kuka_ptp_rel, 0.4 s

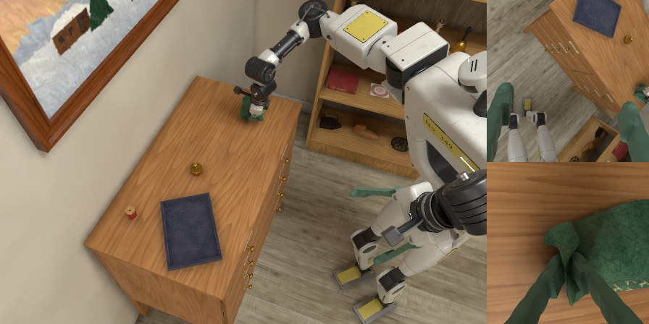R joints 91 80 -88 103 -79 -25 -31, 392 -659 17, 1 -32 -95, -58 -77 26, 4. L joints 164 34 -100 97 -72 44 165, 513 141 536, 18 -42 -89, -9 -91 41, 124. Torso joints 510. Camera 894 368 1242, -24 -54 -81, -91 41 0

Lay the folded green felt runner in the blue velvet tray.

R: PTP_REL {A1 -0.03, A2 7.30, A3 2.89, A4 3.03, A5 10.35, A6 9.52, A7 -5.33}
R: GRIP(0.0)
L: PTP_REL {A1 -0.16, A2 0.09, A3 -0.26, A4 -0.30, A5 -0.01, A6 0.02, A7 -0.44}
